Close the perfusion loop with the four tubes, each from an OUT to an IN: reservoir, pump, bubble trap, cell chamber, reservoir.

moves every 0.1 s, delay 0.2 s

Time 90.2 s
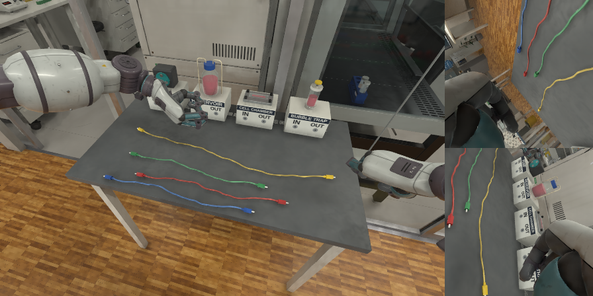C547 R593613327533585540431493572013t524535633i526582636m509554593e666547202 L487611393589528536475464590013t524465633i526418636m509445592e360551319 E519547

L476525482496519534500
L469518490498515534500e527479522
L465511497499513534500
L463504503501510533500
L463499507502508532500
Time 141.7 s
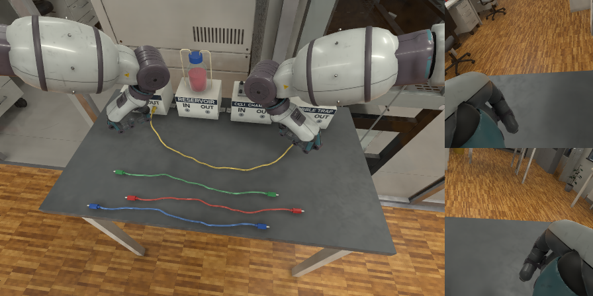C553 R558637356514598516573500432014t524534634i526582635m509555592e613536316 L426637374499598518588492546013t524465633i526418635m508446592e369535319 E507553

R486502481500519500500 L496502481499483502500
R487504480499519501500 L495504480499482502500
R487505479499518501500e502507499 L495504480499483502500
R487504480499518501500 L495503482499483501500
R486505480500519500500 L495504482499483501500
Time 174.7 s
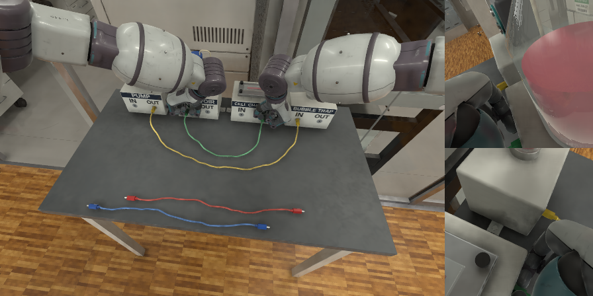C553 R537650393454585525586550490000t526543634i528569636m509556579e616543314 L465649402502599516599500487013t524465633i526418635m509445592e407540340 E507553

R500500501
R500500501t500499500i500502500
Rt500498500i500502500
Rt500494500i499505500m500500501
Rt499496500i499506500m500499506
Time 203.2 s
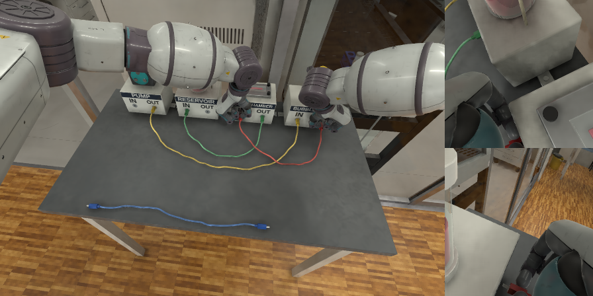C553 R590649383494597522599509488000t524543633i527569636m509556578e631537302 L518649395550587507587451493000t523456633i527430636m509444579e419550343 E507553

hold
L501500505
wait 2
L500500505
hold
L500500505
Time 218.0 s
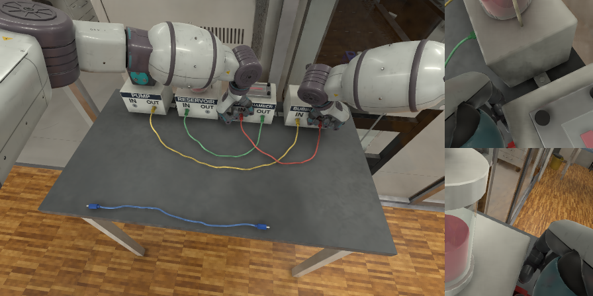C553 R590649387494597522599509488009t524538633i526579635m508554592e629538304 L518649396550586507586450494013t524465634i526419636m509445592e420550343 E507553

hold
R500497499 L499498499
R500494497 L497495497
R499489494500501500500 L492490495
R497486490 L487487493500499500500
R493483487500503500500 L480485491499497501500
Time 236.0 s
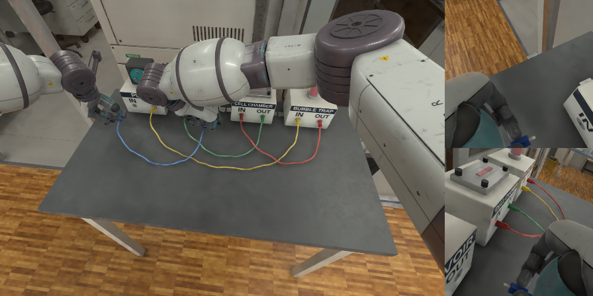C553 R485644382498598521599505488000t525543633i527570636m509556579e554551332 L408644389552584515585450488000t524458633i527431636m509444578e344541290 E507553

hold
hold
hold
R500500501
R500501502 L501501501
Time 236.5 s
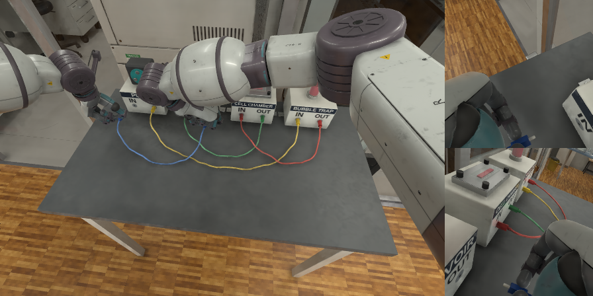C553 R485644382498598521599505489000t525543633i527570636m509556579e554550332 L408644390552584515585450487000t525458633i527432636m509444578e344541290 E507553

R500502503 L501502503
R500503504500501500500 L502503506
R499503507e499509499 L503503508499500501500
R499503509e500513498 L504504509
R500504510500500501500e500514498 L504505511
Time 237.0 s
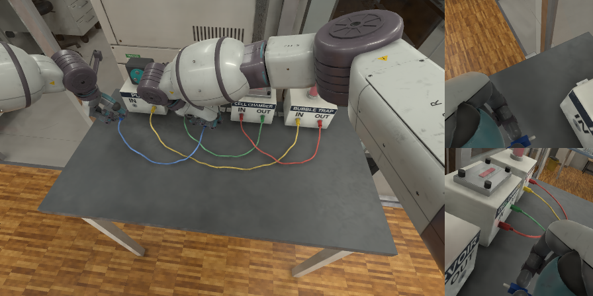C553 R485645383498598521599505488000t525543633i527570636m509556579e553551332 L409645391552584515585450487000t525458633i527432636m509444578e345541291 E507553

R501504510t500504498e500512498 L504504512499500500500
R500504510e498513498 L504504512
R500505511500501500500 L503505512499500501500
R500504511e496512498 L504505512
R500504511e498513498 L503504512499501500500
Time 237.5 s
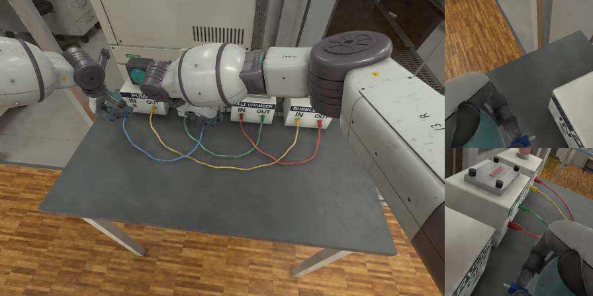C553 R485647389497598521599505488000t525543633i527570636m509556579e553558331 L411647397551585513586450488000t525458633i527432636m509444578e349542297 E507553

R501504510t500505498e498514498 L503503512
R501502511t500504498 L503502511
R501501509i501496498e498509498 L502501509
R500501507 L501502506
R500502504t500505498e499509498 L500502505
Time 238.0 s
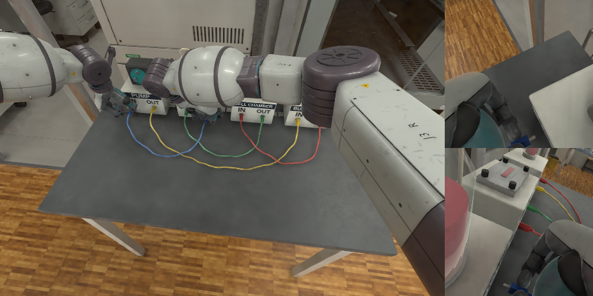C553 R485648394498598521599505487000t525543633i527570636m509556579e551563330 L412649403551585512586450488000t525458633i527432636m509444578e353543302 E507553

R500499504t500504498 L500500504
hold
hold
hold
hold
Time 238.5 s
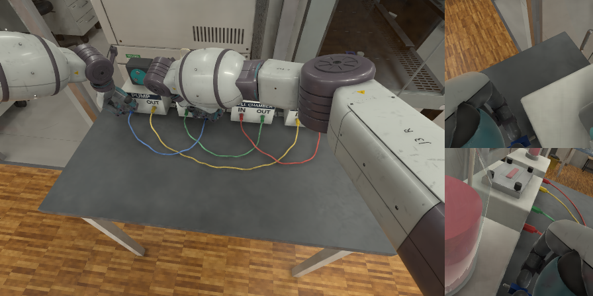C553 R485649396498598521599505487000t525543633i527570636m509556579e550566330 L413650405551585512586450488000t525458633i527432636m509444578e355543304 E507553

hold
L500500501499500501500
L500500502
L500500503
L500500502
hold
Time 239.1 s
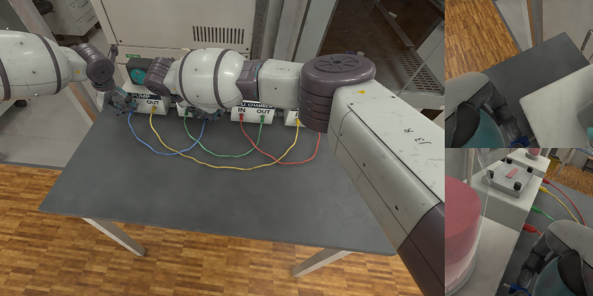C553 R485649396498598521599505487000t525543633i527570636m509556579e550566330 L413649405550586511586451489000t525458633i527432636m509444578e355543305 E507553

L500500501
L500500502
hold
hold
L500500501
Lt500495498
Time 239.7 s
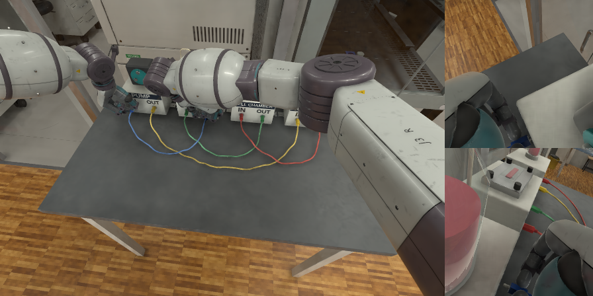C553 R485649396498598521599505487000t525543633i527570636m509556579e550566330 L413649406550586511586451489000t525458633i527432636m509444578e356543306 E507553

L500500502
hold
L500500502
Li501505497
L500500502
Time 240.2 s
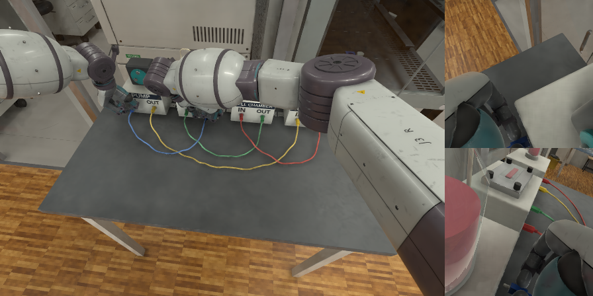C553 R485649396498598521599505487000t525543633i527570636m509556579e550566330 L413650407550586511586451488000t524458633i527432636m509444578e356544306 E507553

L500500502t501494498i501506497
L500500502t501493497i501507496
L500500500t502492497i502508496
hold
hold
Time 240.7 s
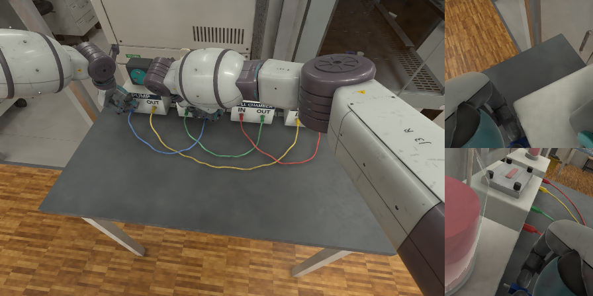C553 R485649396498598521599505487000t525543633i527570636m509556579e550566330 L413649407550586511586451488000t523458633i527432635m509444578e357544306 E507553

hold
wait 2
Lt502490495i501509494
L501500501500500499500
Lt502491496i501508495
L501501502
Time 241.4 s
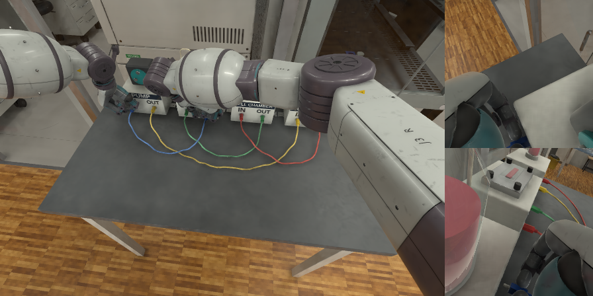C553 R485649396498598521599505487000t525543633i527570636m509556579e550566330 L413650407550586511586451489000t524458633i528432636m509444578e357544306 E507553

Li502509495
Lt503490496
L500500503
hold
L501500503
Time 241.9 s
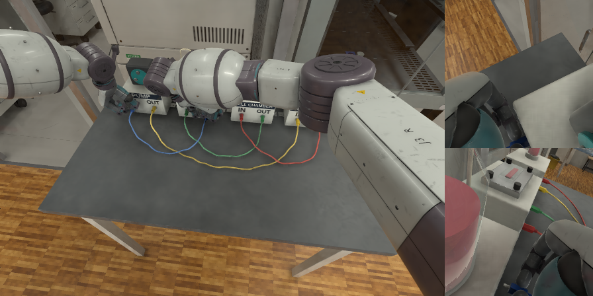C553 R485649396498598521599505487000t525543633i527570636m509556579e550566330 L413650407551585511586450489000t524458633i528432636m509444578e357544306 E507553

hold
L501500503
L501500504
hold
L501500504
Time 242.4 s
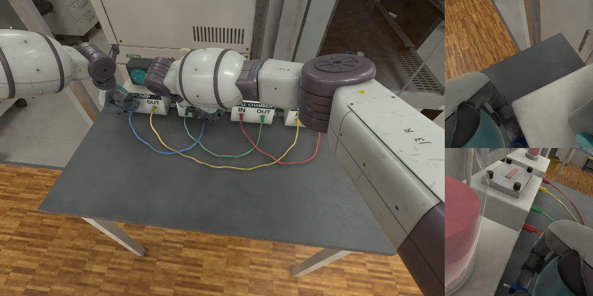C553 R485649396498598521599505487000t525543633i527570636m509556579e550566330 L413650408551585511586450488000t524458633i528432636m509444578e357544307 E507553

L501500504
L501500505
hold
L501500505
hold
L501500504
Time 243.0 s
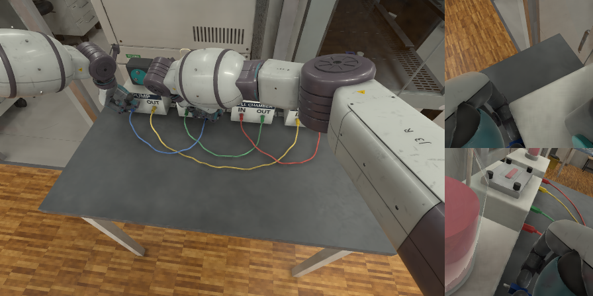C553 R485649396498598521599505487000t525543633i527570636m509556579e550566330 L413650408551585511586450488000t523458633i528432636m509444578e357544307 E507553

L501500504
hold
L501500504
hold
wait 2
L500500503
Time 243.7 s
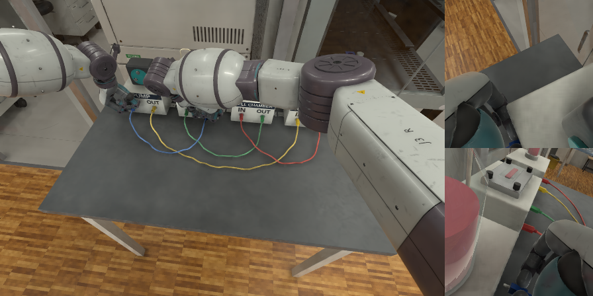C553 R485649396498598521599505487000t525543633i527570636m509556579e550566330 L413650409551585511586450488000t523458633i528432636m509444578e358544308 E507553

L500500502
L500500500
L500500499
L500500498
L500500497
Lt503493497i500506497
L500500497t503492496i500507496
Lt503491496i501508496
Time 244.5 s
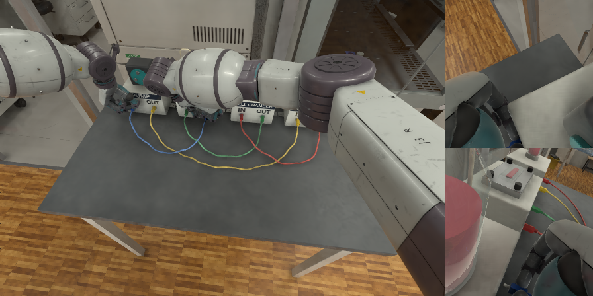C553 R485649396498598521599505487000t525543633i527570636m509556579e550566330 L413650408551585511586450488000t524458633i528432636m509444578e357544307 E507553

Lt502490495
hold
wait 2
L499500499t501495498i501504498
L499500500t500501500i500501500
Li500499500
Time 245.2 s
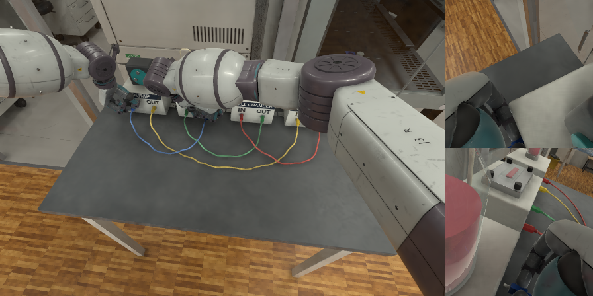C553 R485649396498598521599505487000t525543633i527570636m509556579e550566330 L413650408551585511586450488000t526458634i527432636m509444578e357544306 E507553

L500500500t500501500
Lt500501500i500498500
Lt500502500
Lt500505500i499495500m500500501
Lt499504500i499493500m500501507
Lt499501500m500502509
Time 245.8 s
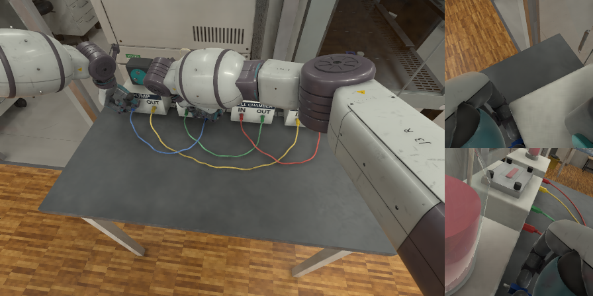C553 R485649396498598521599505487000t525543633i527570636m509556579e550566330 L413649408551585511586450489003t526460634i527430636m509444578e357544307 E507553

Lt499499500m500502509
Lt499498500m499500507
Lt499499500i500498500m499499505
Lt499503500i499495500
Lm500500502
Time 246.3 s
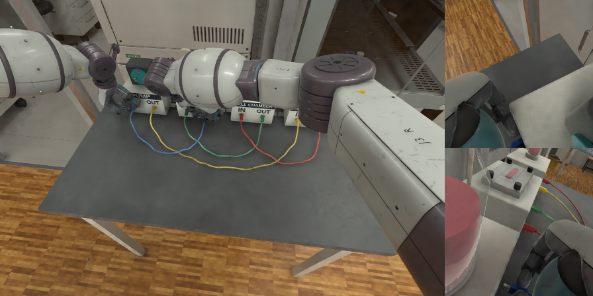C553 R485649396498598521599505487000t525543633i527570636m509556579e550566330 L413649408551585511586450488007t525462634i526423636m509446590e357544307 E507553

hold
Lm500500501
Li500500499
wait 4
R500500501
R501501502e501507498
Re501511497
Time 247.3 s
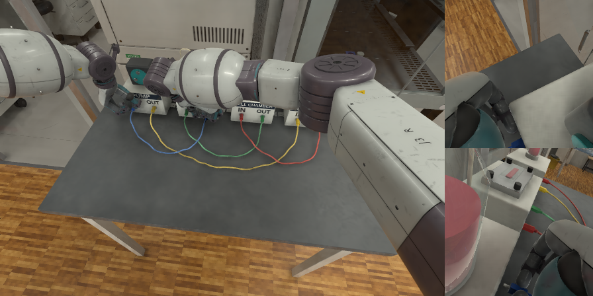C553 R485649396498598521599505487000t525543633i527570636m509556579e550566330 L413649408551585511586450489013t524465634i526418635m508446593e357544307 E507553

R501501501t501504498i500495497
R500499502t501504499i500496498e500505499
R500500502
R500501501
Rt501504498 L500500501
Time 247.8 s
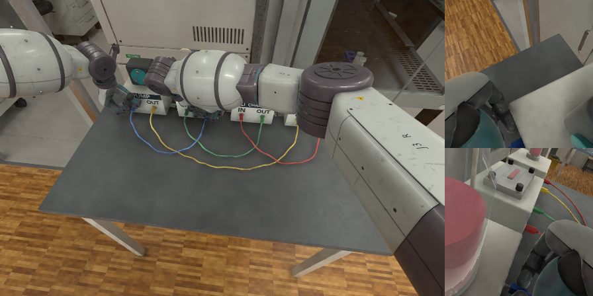C553 R486649397498598521599505487000t525543633i527569636m509556579e550569329 L413650408551585511586450488013t524465634i526418635m508446593e357544307 E507553

R500500501
R501500501
R501500502
hold
R500500501t501505498i501496497
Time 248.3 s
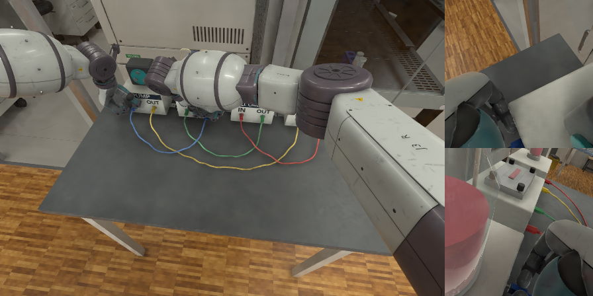C553 R486649397498598521599505487000t525543633i527569636m509556579e550570329 L413650408551585511586450488013t524465634i526418635m508446593e357544307 E507553

R500500501
R500500502i501496498
hold
R500500502
Rt501506497i501495497
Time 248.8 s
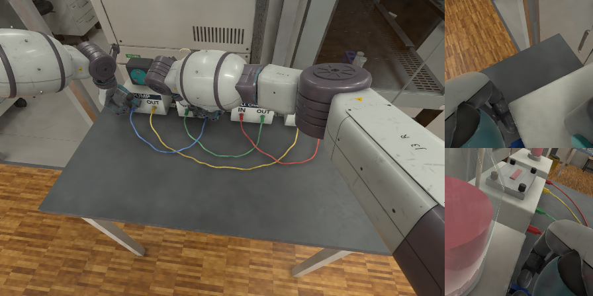C553 R486649398498598521599505487000t525543633i527569635m509556579e550570329 L413650408551585511586450488013t524465634i526418635m508446593e357544307 E507553

R501500502t501507497i501494497
R500500500t501508496i501493496
Rt501509496i501492496
R500500500
hold
hold
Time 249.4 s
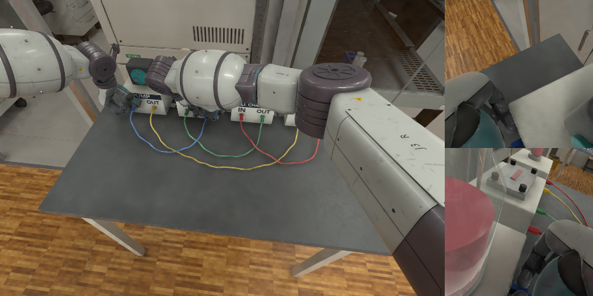C553 R486649398498598521599505487000t525543633i527569635m509556579e550570329 L413650408551585511586450488013t524465634i526418635m508446593e357544307 E507553

hold
Rt501508496i501494496
Rt501505498i501497498
R500500501
hold
R500500502
R500500502500499500500t501506497i501495497
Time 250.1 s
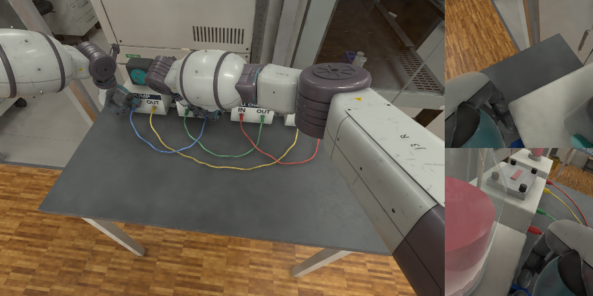C553 R486649398498598521599505487000t525543633i528570635m509556579e550570329 L413650408551585511586450488013t524465634i526418635m508446593e357544307 E507553

R501500503i501494497
Rt502508496i501493496
Rt502509496i501492496
R500500503t502510495i501491495
hold
R500500503
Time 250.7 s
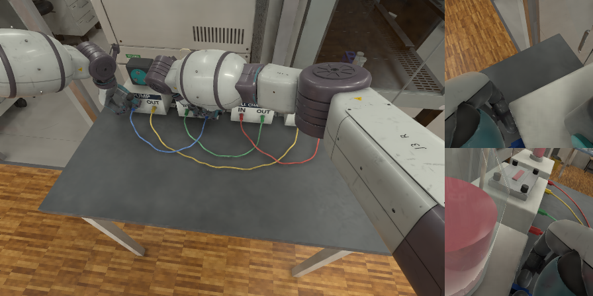C553 R486649399497598521599505488000t524544633i527570635m509556579e550570329 L413650408551585511586450488013t524465634i526418635m508446593e357544307 E507553

R501500503i502491496
R501500504
hold
hold
R500500504
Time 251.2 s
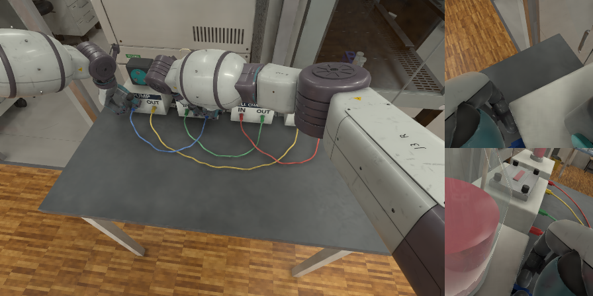C553 R486649399497598521599505488000t524544633i527570636m509556579e549569329 L413650408551585511586450488013t524465634i526418635m508446593e357544307 E507553

hold
R501500505
hold
R501500505
hold
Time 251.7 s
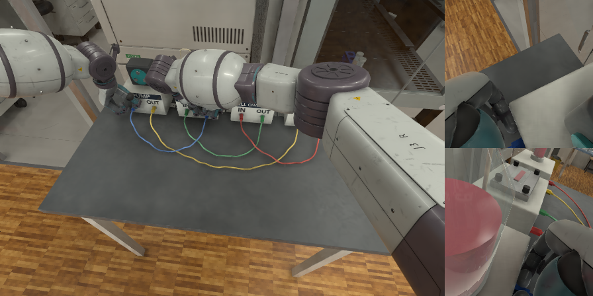C553 R486649400497598521599505488000t523544633i528570636m509556579e549569329 L413649408551585511586450488013t524465634i526418635m508446593e357544307 E507553

R501501505
hold
hold
hold
Rt504509495
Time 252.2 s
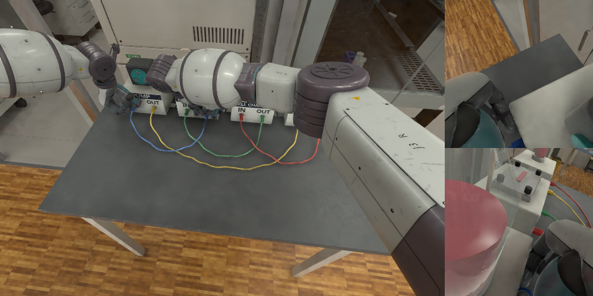C553 R486649401497598521599505488000t523544633i528570636m509556579e549569329 L413649408551585511586450488013t524465634i526418635m508446593e357544307 E507553

hold
R500500504
hold
R501500504
hold
R501500504
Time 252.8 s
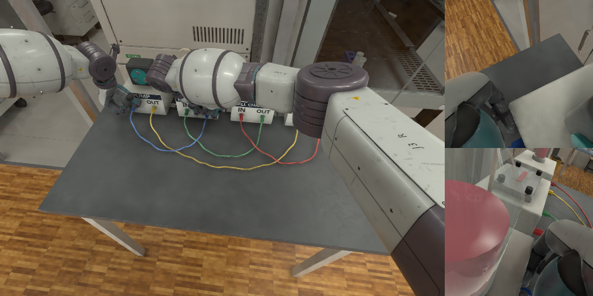C553 R486649401497598521599505488000t524544633i528570636m509556579e549569329 L413650408551585511586450488013t524465634i526418635m508446593e357544307 E507553

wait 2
R501500503
R500500501
R500500500t504510495
R500500499
R500500498
R500500497
Rt503507497i500494497
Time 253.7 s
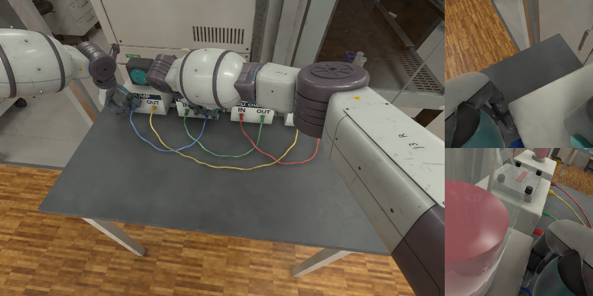C553 R486650400497598521599505488000t524544633i528570636m509556579e549569329 L413650408551585511586450488013t524465634i526418635m508446593e357544307 E507553

Rt502508496i500493496
R500500498t502509496i501493496
R500500498t502510495i502492495
hold
hold
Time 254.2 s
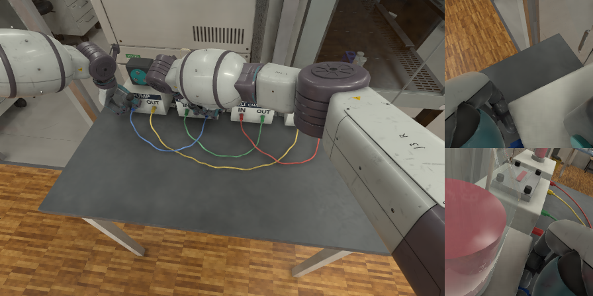C553 R486650400497598521599505488000t526543633i527569636m509556579e549569329 L413650408551585511586450489013t524465634i526418635m508446593e357544307 E507553

hold
Rt500505498i500496498
R500500500t499500500i499500500
Rt500499500i500501500
R500500500
Rt501499500i501501500
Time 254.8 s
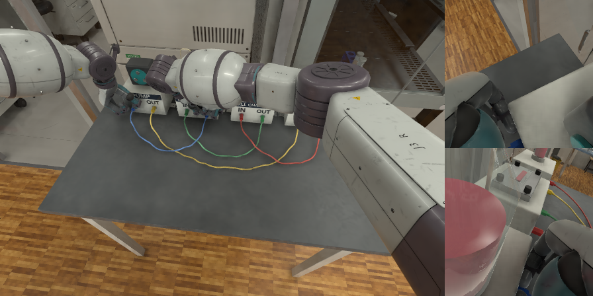C553 R486650400497598521599505488000t526543633i527570636m509556579e549569329 L413650408551585511586450489013t524465634i526418635m508446593e357544307 E507553

Rt500498500i500502500
Rt500494500i499506500m500500501
Rt499495500i499507500m500499506
Rt498498500i499505500m500498509
Rm500498509
Rt498498500i499504500m500500507
